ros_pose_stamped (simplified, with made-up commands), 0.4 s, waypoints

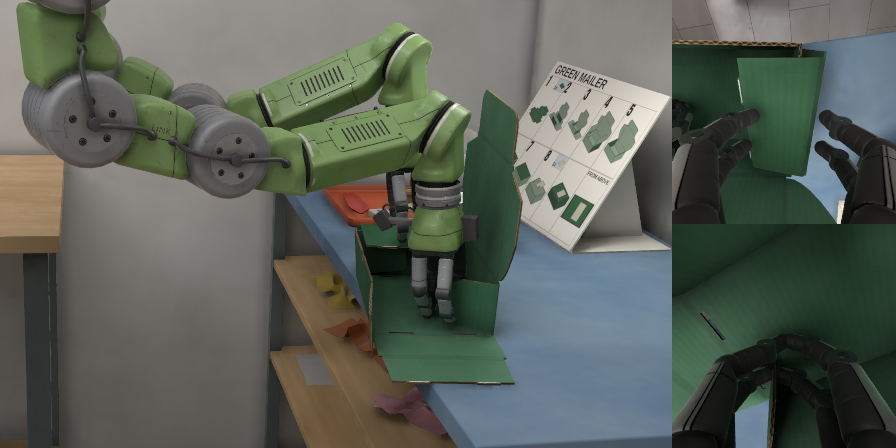R 570 -57 18, 10 -1 -100, 55 83 4, 0, tips 18 -2 145, 18 7 145, -18 -5 141, -18 -18 143. L 577 120 86, 13 -3 -99, 15 99 -1, 59, tips 19 43 147, 18 -32 146, -18 -43 147, -18 43 146. Base. Camera 93 -1412 531, 22 94 -27, 97 -22 5
right_pose: {position: {x: 0.5703, y: -0.0573, z: 0.0176}, orientation: {x: 0.288, y: 0.957, z: 0.007, w: 0.048}}
right_gripper: {position: 0.0000}
right_thumb: {thumb_x: 0.0182, thumb_y: -0.0017, thumb_z: 0.1445}
right_index: {index_x: 0.0184, index_y: 0.0070, index_z: 0.1452}
right_middle: {middle_x: -0.0184, middle_y: -0.0054, middle_z: 0.1407}
right_ring: {ring_x: -0.0184, ring_y: -0.0180, ring_z: 0.1426}
left_pose: {position: {x: 0.5766, y: 0.1204, z: 0.0858}, orientation: {x: 0.077, y: 0.995, z: -0.009, w: 0.066}}
left_gripper: {position: 0.0592}
left_thumb: {thumb_x: 0.0185, thumb_y: 0.0430, thumb_z: 0.1467}
left_index: {index_x: 0.0184, index_y: -0.0323, index_z: 0.1465}
left_middle: {middle_x: -0.0184, middle_y: -0.0430, middle_z: 0.1469}
left_ring: {ring_x: -0.0184, ring_y: 0.0427, ring_z: 0.1465}
base: {forward: 0.0000, left: 0.0000, turn_left: 0.000}

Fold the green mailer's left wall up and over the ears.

right_pose: {position: {x: 0.5659, y: -0.0598, z: 0.0010}, orientation: {x: 0.284, y: 0.958, z: 0.001, w: 0.044}}
right_thumb: {thumb_x: 0.0183, thumb_y: 0.0265, thumb_z: 0.1246}
right_index: {index_x: 0.0184, index_y: -0.0358, index_z: 0.1131}
right_middle: {middle_x: -0.0184, middle_y: -0.0338, middle_z: 0.1164}
right_ring: {ring_x: -0.0184, ring_y: 0.0148, ring_z: 0.1253}
left_pose: {position: {x: 0.5782, y: 0.1230, z: 0.0697}, orientation: {x: 0.077, y: 0.995, z: -0.007, w: 0.060}}
left_gripper: {position: 0.0702}
left_thumb: {thumb_x: 0.0185, thumb_y: 0.0423, thumb_z: 0.1466}
left_index: {index_x: 0.0184, index_y: -0.0440, index_z: 0.1463}
left_middle: {middle_x: -0.0184, middle_y: -0.0438, middle_z: 0.1463}
left_ring: {ring_x: -0.0184, ring_y: 0.0425, ring_z: 0.1464}
